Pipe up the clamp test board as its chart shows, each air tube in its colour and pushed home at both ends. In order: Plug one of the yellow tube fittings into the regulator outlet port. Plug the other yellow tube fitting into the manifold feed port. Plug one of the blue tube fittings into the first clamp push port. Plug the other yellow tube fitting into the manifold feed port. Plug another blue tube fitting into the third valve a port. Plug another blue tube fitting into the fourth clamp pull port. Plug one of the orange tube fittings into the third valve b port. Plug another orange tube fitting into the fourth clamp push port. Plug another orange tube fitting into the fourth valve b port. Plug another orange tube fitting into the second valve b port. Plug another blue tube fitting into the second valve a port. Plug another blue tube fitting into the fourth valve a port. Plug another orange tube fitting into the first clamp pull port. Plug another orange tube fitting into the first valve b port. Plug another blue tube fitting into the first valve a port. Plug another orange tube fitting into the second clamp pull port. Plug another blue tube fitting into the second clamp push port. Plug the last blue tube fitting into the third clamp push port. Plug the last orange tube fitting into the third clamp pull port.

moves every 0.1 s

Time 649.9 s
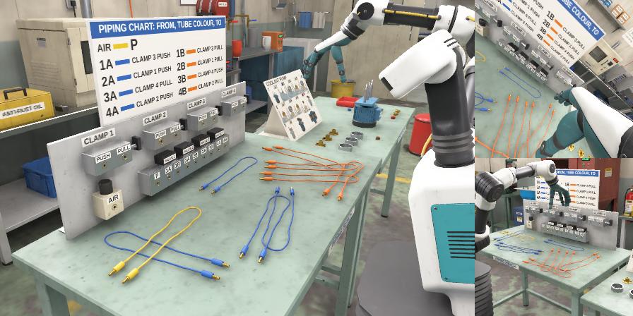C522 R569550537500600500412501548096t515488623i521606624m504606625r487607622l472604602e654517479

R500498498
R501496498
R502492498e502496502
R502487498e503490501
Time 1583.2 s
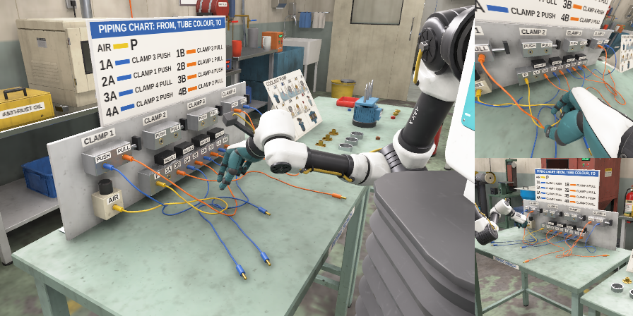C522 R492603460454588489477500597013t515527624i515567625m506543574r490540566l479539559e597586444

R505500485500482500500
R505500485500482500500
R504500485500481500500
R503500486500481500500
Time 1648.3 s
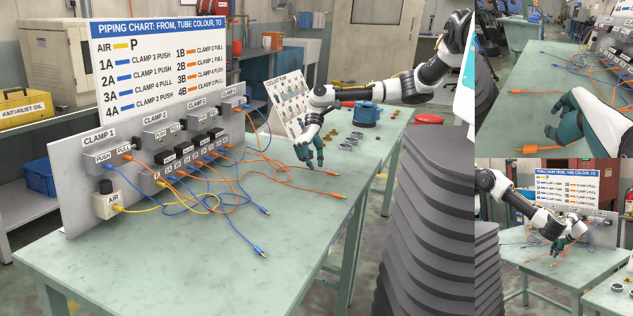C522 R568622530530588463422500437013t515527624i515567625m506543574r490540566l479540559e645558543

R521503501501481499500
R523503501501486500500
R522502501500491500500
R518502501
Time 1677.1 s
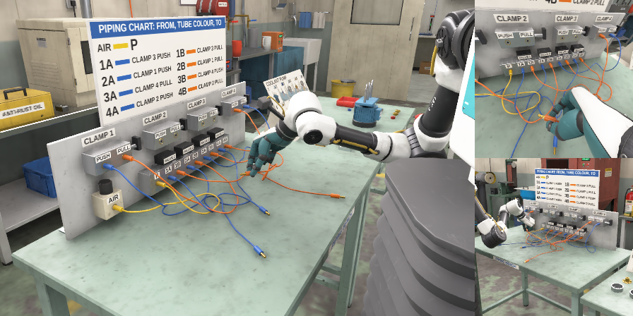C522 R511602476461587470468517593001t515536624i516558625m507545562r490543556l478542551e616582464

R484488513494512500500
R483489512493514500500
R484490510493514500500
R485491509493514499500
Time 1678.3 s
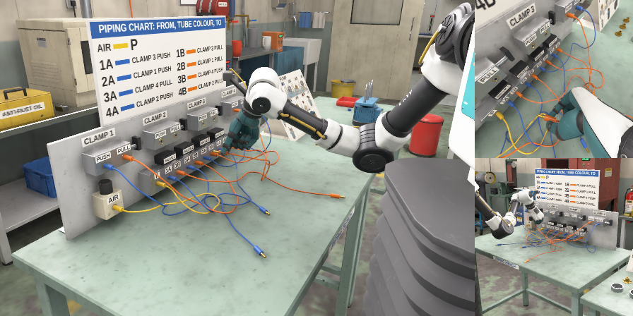C522 R493593490444578473523546586001t515536624i516558625m507545562r490543556l478542551e584580462

R484492507493515500500
R482492508493514500500
R480493508493513500500
R478493509494512500500
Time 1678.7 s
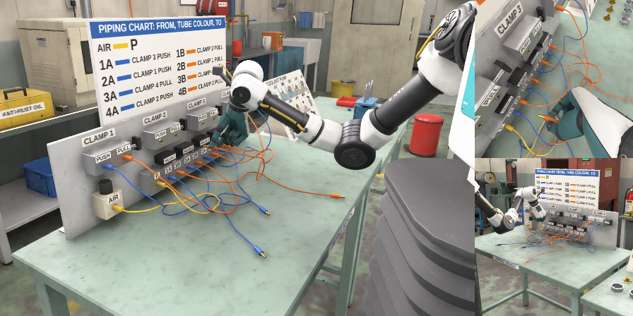C522 R485591493439576477539554574001t515536624i516558625m507545562r490543556l478542551e572577459

R477492510496509500500
R477492511498505500500
R478493512
R480494510
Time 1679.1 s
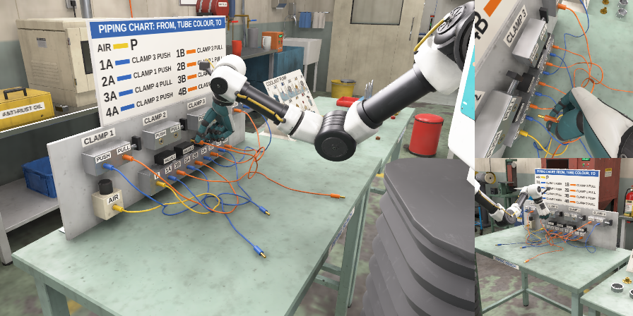C522 R475588498437575479545557568001t515536624i516558625m507545562r490543556l478542551e561570458

R482495508
R486496506
R491498505
R496498502
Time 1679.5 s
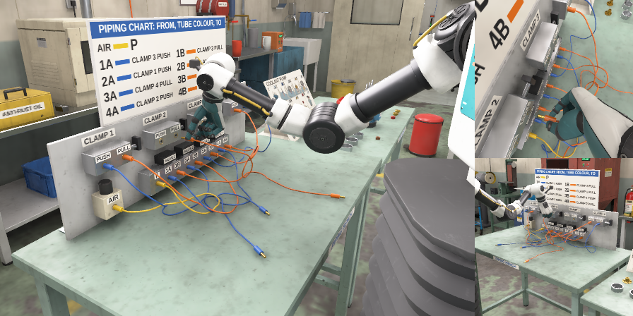C522 R468588502437575479545557568001t515536624i516558625m507545562r490543556l478542551e554565457

R499498500
hold
hold
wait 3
R502497499
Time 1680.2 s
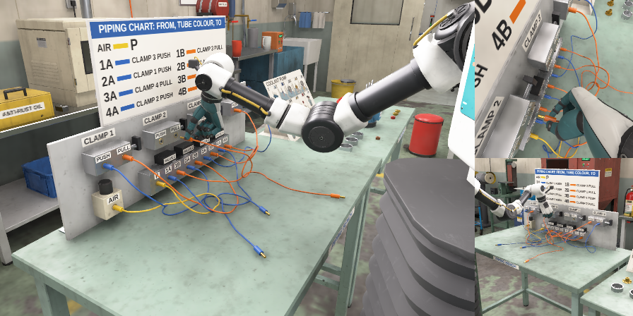C522 R468588502437575479545557568001t515536624i516558625m507545562r490543556l478542551e554565457

hold
hold
hold
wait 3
R498498501500501500500
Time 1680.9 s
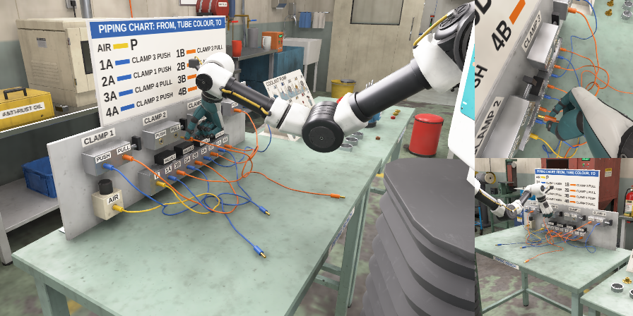C522 R468588502437575480545557568001t515536624i516558625m507545562r490543556l478542551e554565457

R495498503500502501500
R494498503500502501500
R495498502
R498498501500501500500
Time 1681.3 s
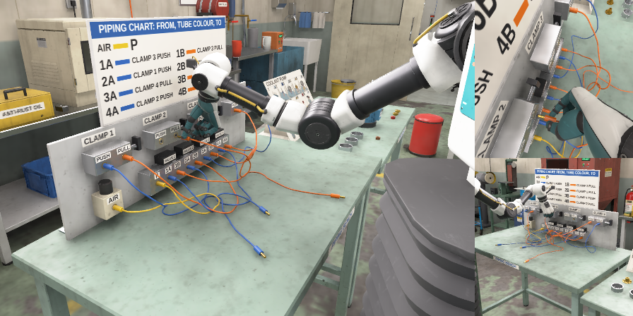C522 R466588504436574481547558567001t515536624i516558625m507545562r490543556l478542551e552563457

hold
hold
hold
hold
hold
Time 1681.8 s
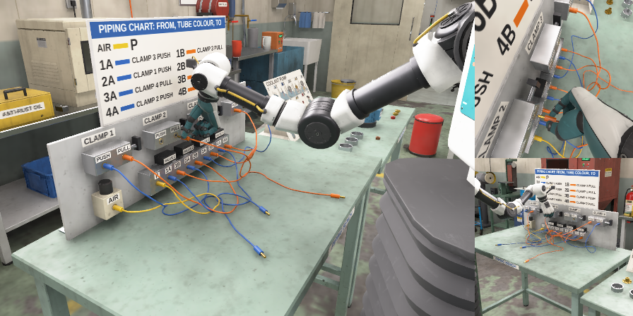C522 R466588504436574481547558567000t515536624i516558625m507545562r490543556l478542551e551563457

hold
hold
hold
hold
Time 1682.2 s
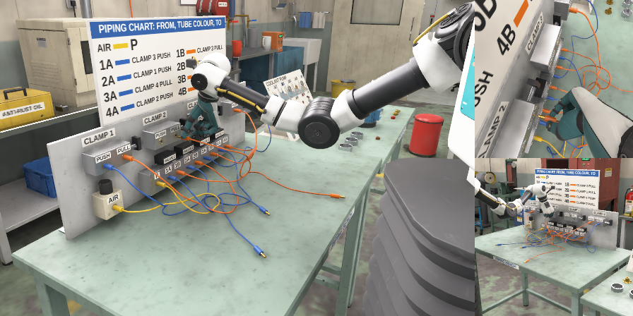C522 R466588504436574481547558567000t515536624i516558625m507545562r490543556l478542551e551563457

hold
hold
hold
hold
R500497498500501500500
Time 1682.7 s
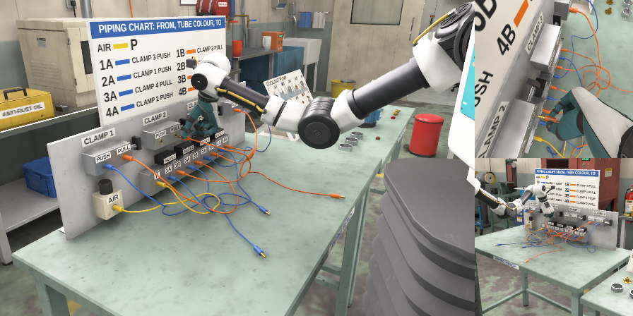C522 R466588504436574481547558567000t515536624i516558625m507545562r490543556l478542551e551563457

R499496498500503500500
hold
R499498499
R500498499501501500500
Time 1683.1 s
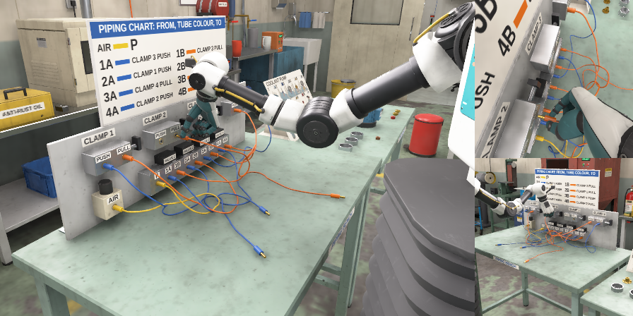C522 R465587504435574483549558566000t515536624i516558625m507545562r490543556l478542551e550562456

hold
hold
hold
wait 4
R501498500
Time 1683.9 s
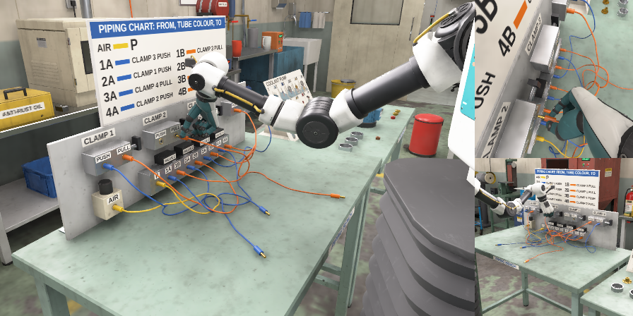C522 R465587504435575484549557566000t515536624i516558625m507545562r490543556l478542551e550562456

R501497501
R500497501
R499497500
R498498499
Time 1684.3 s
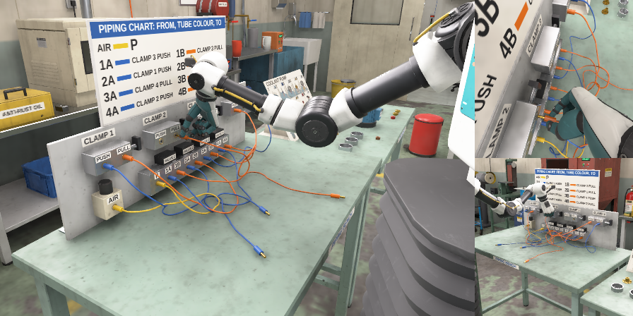C522 R464587505435574484549557566000t515536624i516558625m507545562r490543556l478542551e550561456

R498498499
hold
hold
R501498499
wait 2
R500498499
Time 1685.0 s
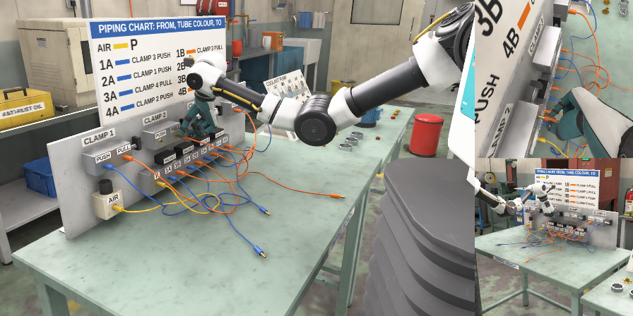C522 R464587505435575484549557566000t515536624i516558625m507545562r490543556l478542551e549561456

R500497500
R499497500
R499498500
R499498500
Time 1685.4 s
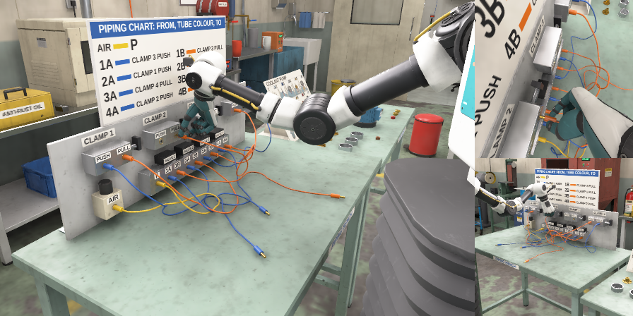C522 R463587505435575484549557566000t515536624i516558625m507545562r490543556l478542551e548560456

hold
hold
hold
R499498500
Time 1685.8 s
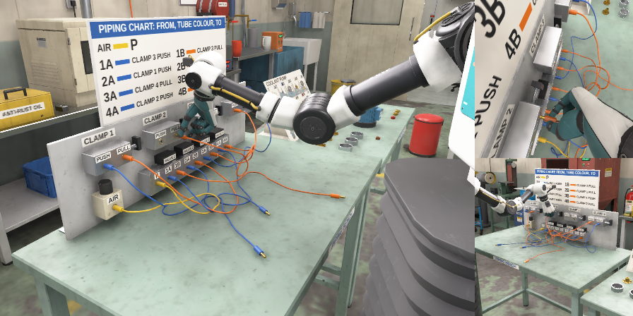C522 R463587505436575484549557566000t514536624i516558625m507545562r490543556l478542551e548560456

R498498500
R497497500
R497497500
R498497500
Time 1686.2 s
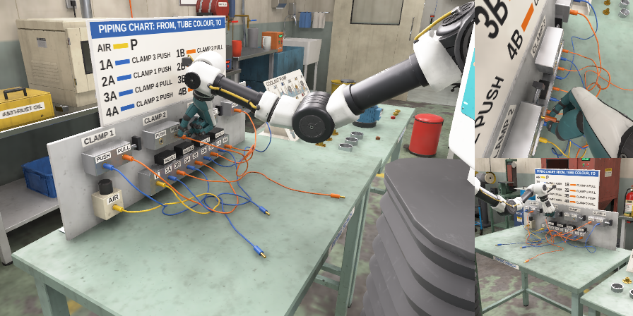C522 R462587506436575484549557566000t514536624i516558625m507545562r490543556l478542551e547559456

hold
hold
Rt503512496i502487495
Rt501505498i501494498
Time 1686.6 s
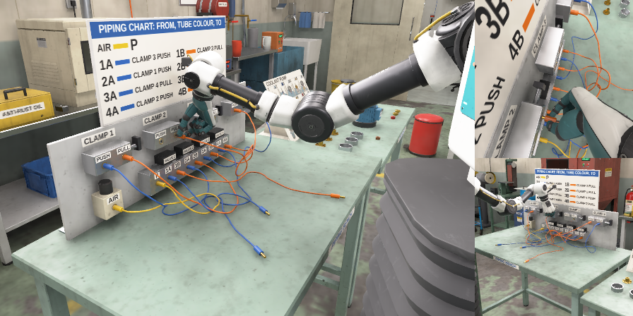C522 R462587506436575484549557566000t514536624i516558625m507545562r490543556l478542551e547559456

Rt500499500i500501500
R501498499t500497500i500503500
Rt500496500i499504500
Rt500494500i499505500m500500502r500499502l500499501
Rt501496500m500497505r500498506l501498505
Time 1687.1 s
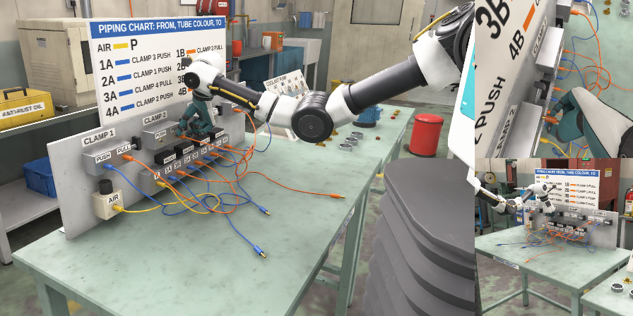C522 R462587506435574484549557566007t514532624i515562626m507545563r490543556l478542551e547559456

Ri500502500m500499505r500499504l500499503
Rm499499507r500498506l501498505
Rm499500506r500499505l500499504
hold
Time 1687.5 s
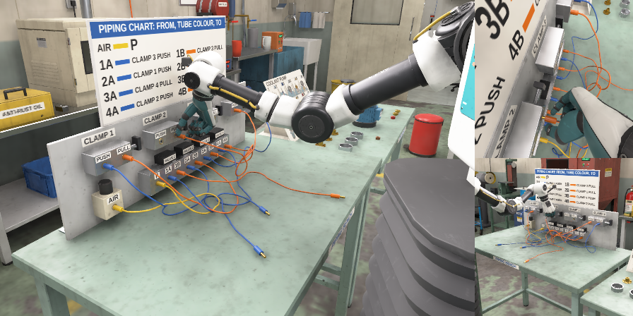C522 R462587506435575484549557566009t515530624i515565626m506543570r490541563l479539557e547559456

R502498497504500498500
R504497494509500494500m500500502r500500501l500500501
R505497491513500492500
R504497491515500491500
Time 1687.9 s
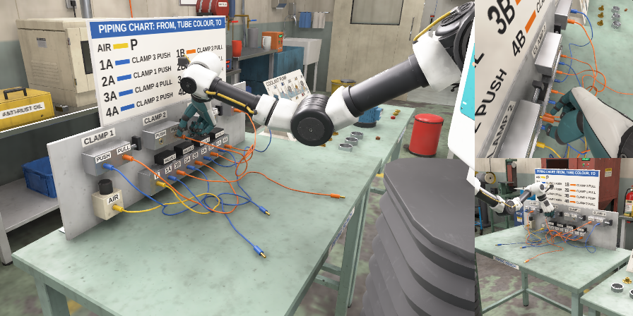C522 R463587505441580492553547571009t515530624i515565626m506543573r490541565l478539559e546560452

R505498491515500491500m500501501
R505498492515500491500
R505499493515500491500
R503499493515500491500
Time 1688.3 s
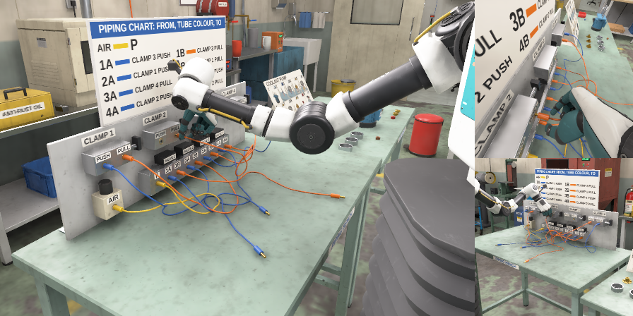C522 R465587503452587509557523579009t515530624i515565626m506544574r490541566l478539559e544562444

R501498494514500491500
R500498496514500491500
R500498497511500494500
hold
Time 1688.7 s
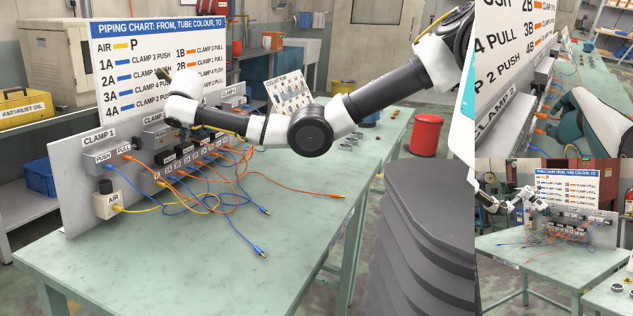C522 R466587502462589526558501581009t515530624i515565626m506544574r490541566l478539559e542561439

hold
R502498500500500500500
hold
R501498499t500504500i500494500
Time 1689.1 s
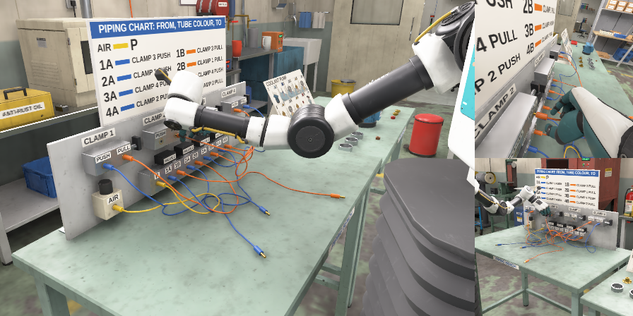C522 R466587502463589527558500581009t515530624i515565626m506544574r490541566l478539559e542562439

R501498499
R501499500t500504500i500494500
Rt500504500i501494500
Rt500504500i501494500
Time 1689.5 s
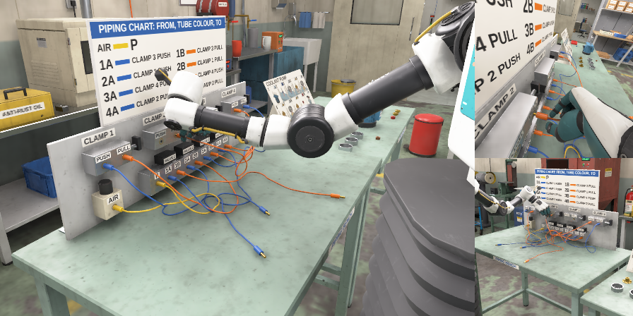C522 R466588502463589527558500581002t515534624i516558626m506544574r490541566l478539559e542562439

Rt500504500i501494499
Rt500504500i501493499
Rt500504500i501494499
Rt500504500
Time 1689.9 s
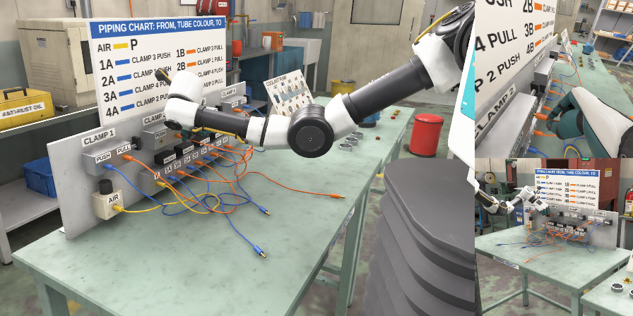C522 R466588502463589527558500581000t515537625i517553626m506544574r490541566l478539559e542562439

Rt500506499i501494498
Rt500507499i500498499
Rt500510497i501490497
R500498499t502521492i504479491m500500497r500500498l501500498
R499498500t503530486i506470485r500500497
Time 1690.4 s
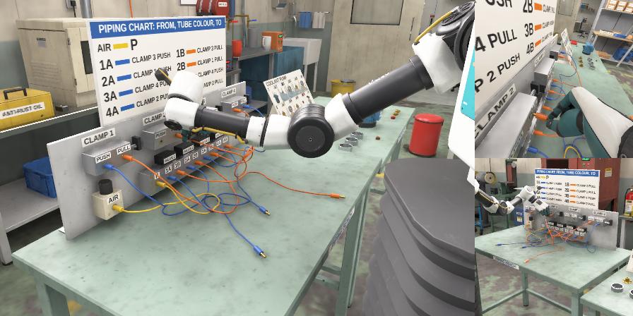C522 R466588502463589527558500581000t515539625i516553626m506544574r490541565l479539559e542562439

R498498500t503530486i506469484m500500497l501501497
R497498501m500500497r500500497
R496498501m500500497r500500497l500500498
R496497502m500500497l500500498
